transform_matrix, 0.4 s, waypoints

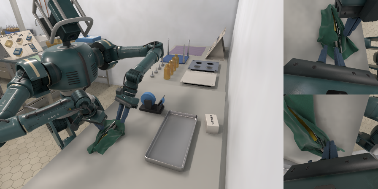R 339 -98 910, -10 37 -92, -96 -26 0, 2. L 397 -22 936, -5 -50 -87, -100 8 2, 22. Base. Camera 933 -485 1440, -57 67 -48, 77 63 -5
right matrix: 0.243 -0.965 -0.103 0.339 -0.889 -0.264 0.374 -0.098 -0.387 0.001 -0.922 0.910; gripper: 0.002
left matrix: -0.064 -0.996 -0.055 0.397 -0.865 0.083 -0.495 -0.022 0.498 0.015 -0.867 0.936; gripper: 0.022
base: 0.000 0.000 0.000

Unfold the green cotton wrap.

right matrix: 0.244 -0.964 -0.104 0.339 -0.889 -0.265 0.374 -0.098 -0.388 0.001 -0.922 0.910; gripper: 0.003
left matrix: 0.079 -0.996 0.036 0.388 -0.868 -0.087 -0.488 -0.019 0.489 0.007 -0.872 0.938; gripper: 0.025
